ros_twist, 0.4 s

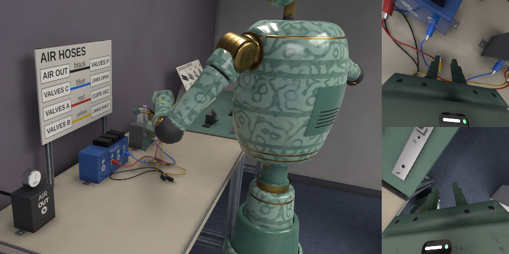R 338 -429 149, 30 -16 -94, -17 -98 11, 34. L 409 316 69, 22 22 -95, 70 -71 0, 28. Base. Camera -710 1078 625, 71 -63 -32, -65 -76 6

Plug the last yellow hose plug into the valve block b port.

right_twist: {linear: {x: 0.000, y: 0.000, z: 0.000}, angular: {x: 0.00, y: 0.00, z: 0.00}}
right_gripper: {position: 0.034}
left_twist: {linear: {x: 0.006, y: 0.039, z: -0.103}, angular: {x: 0.00, y: 0.01, z: 0.33}}
left_gripper: {position: 0.028}
cmd_vel: {linear: {x: 0.000, y: 0.000}, angular: {z: 0.000}}
